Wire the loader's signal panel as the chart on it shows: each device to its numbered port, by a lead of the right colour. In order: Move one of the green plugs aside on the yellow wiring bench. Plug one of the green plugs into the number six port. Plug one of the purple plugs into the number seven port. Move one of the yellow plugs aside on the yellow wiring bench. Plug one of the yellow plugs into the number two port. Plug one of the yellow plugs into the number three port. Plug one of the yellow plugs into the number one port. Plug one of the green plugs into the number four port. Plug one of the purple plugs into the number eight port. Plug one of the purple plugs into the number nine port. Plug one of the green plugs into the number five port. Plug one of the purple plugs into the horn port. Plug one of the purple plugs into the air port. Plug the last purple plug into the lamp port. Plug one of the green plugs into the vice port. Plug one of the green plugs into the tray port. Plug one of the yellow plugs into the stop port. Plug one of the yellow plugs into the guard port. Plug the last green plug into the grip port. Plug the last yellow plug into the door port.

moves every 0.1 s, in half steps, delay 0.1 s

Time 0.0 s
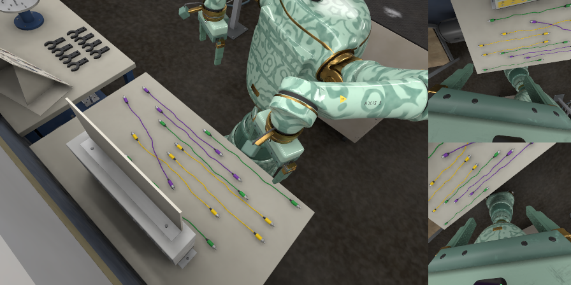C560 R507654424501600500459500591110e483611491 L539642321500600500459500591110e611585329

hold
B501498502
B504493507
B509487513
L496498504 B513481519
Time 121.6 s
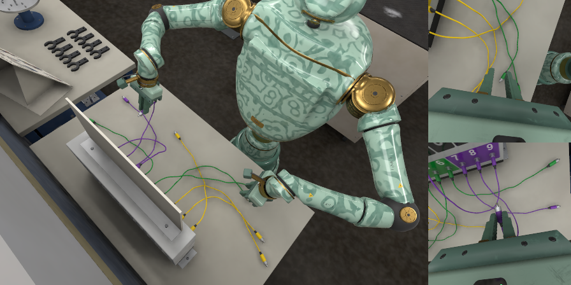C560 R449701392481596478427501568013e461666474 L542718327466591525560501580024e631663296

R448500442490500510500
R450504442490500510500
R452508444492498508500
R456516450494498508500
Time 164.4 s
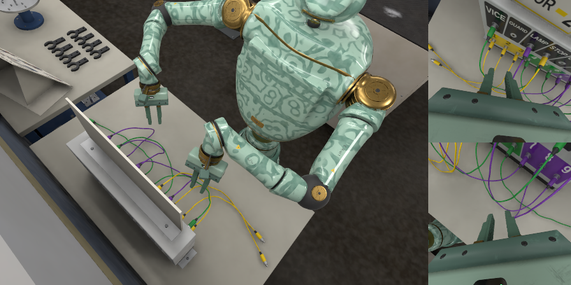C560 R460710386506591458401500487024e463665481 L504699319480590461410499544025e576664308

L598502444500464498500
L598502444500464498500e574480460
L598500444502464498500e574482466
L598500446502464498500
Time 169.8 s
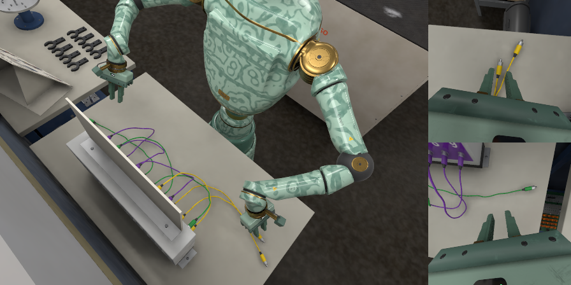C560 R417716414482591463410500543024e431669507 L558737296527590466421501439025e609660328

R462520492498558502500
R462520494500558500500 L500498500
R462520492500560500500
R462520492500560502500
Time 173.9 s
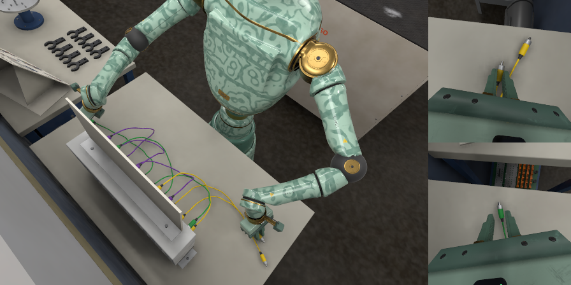C560 R387739408461590518541500591024e437683465 L560747294527591467422501438013e607664329

L508454510500502502500
L516446518500506502500
L530462538502516500500
L538482554502530500500
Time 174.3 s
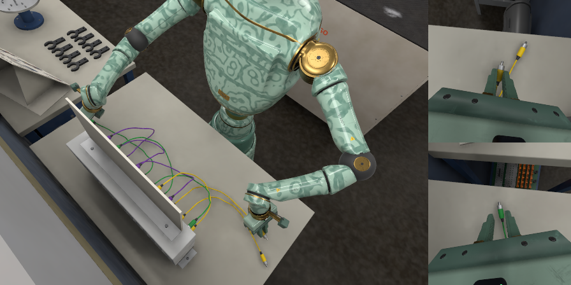C560 R387739408461590518541500591024e437683465 L561738296525591466420499440013e613660329

L524494564502542500500
L502498564504550500500
L474500562504554500500
L452502560506554502500
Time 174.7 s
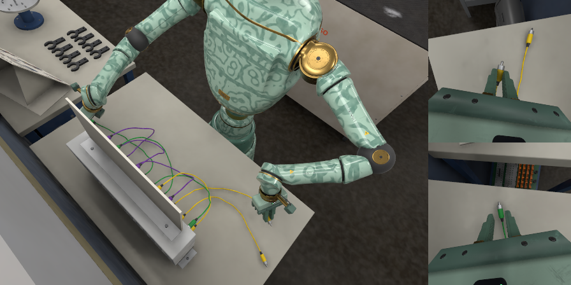C560 R387738408461590518541500591024e437683465 L566736309514591462406500466013e624655333

L436502560506554502500e478510492
L430498562504554500500
L430492562504552500500
L430488562504554500500
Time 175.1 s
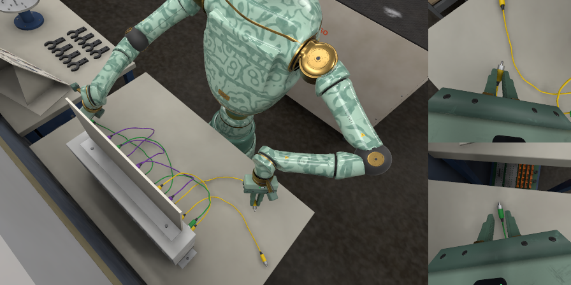C560 R387738408461590518541500591024e437683465 L553736322498592462400500507013e620658331

L430470562504554500500
L432450562502552500500
L430428558502552500500
L432414546502546500500
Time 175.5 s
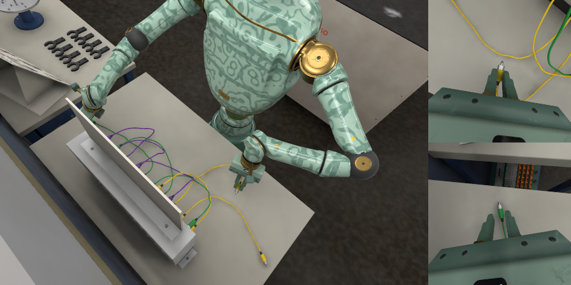C560 R387738408461590518541500591024e437683465 L537729335484593468411500546013e613661329

L434408524502532500500e446470478
L436410502500518500500e446460476
L438424476498508502500
L440444454
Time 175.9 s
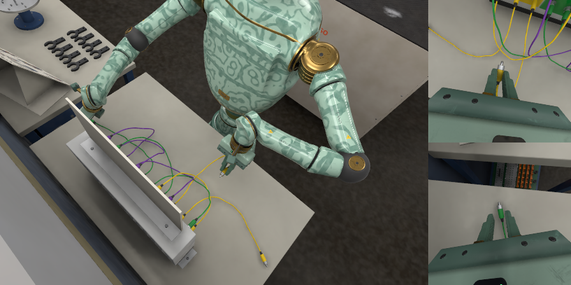C560 R387739408461590518541500591024e437683465 L523710341476593473426500567013e601655324

L440464442498500502500
L440480438498500504500
L440492436496500504500
L440500436494500504500
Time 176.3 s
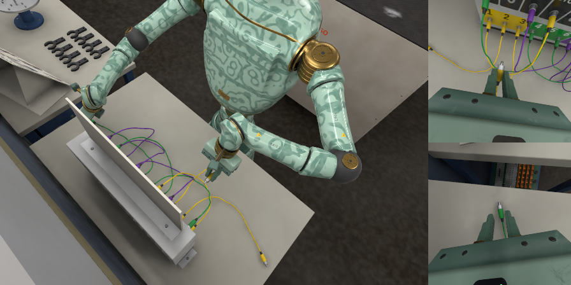C560 R387738408461590518541500591024e437683465 L510701330475593473427500568013e593651322

L442508438
L450516442496500504500
L460524452
L470528464496500504500
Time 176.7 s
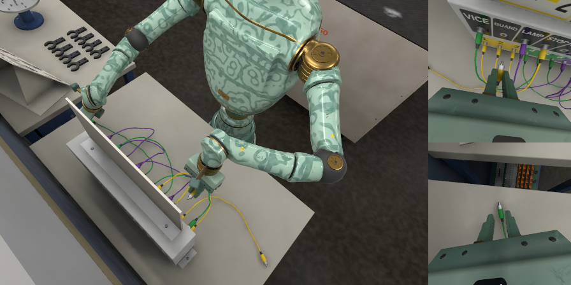C560 R387739408461590518541500591024e437683465 L497703316473592471427500568013e584653323

L480522478
L490512488
hold
hold
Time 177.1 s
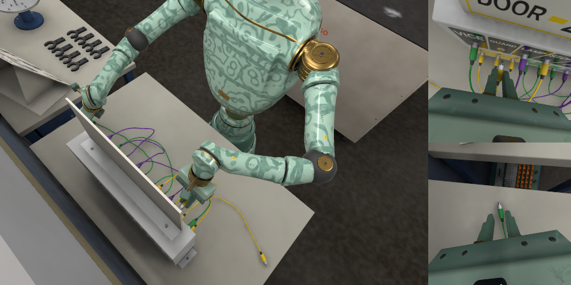C560 R387739408461590518541500591024e437683465 L492707311472591469427500569013e580656324

hold
hold
L500500494500498502500
L498498488
L494496482
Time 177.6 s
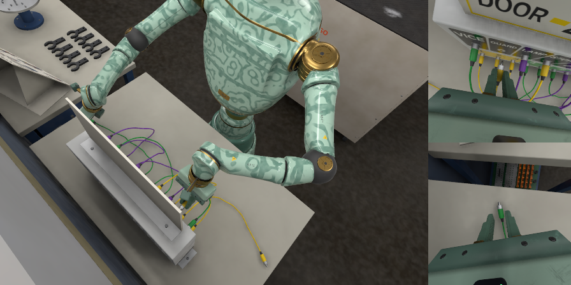C560 R387739408461590518541500591024e437683465 L492707310471591469427500568013e580657324

L490496480498500500500
L490496484
L490498488
L486498486
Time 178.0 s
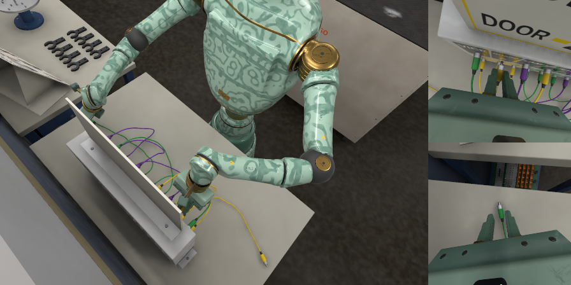C560 R387739408461590518541500591024e437683465 L490707306471590468427500568013e579656324

L484500482
L482500482
L484500482
L488500486
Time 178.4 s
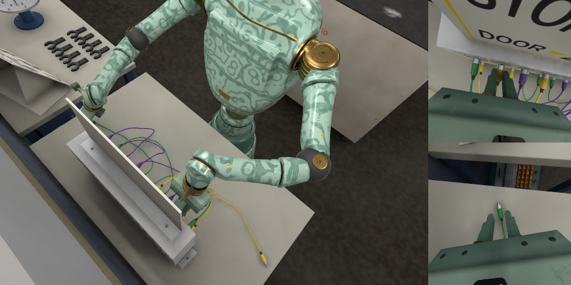C560 R387738408461590517541500591024e437683465 L488707304472591469427500568013e576656324

L490500488
L496500494496498504500
L502500500
L502500502
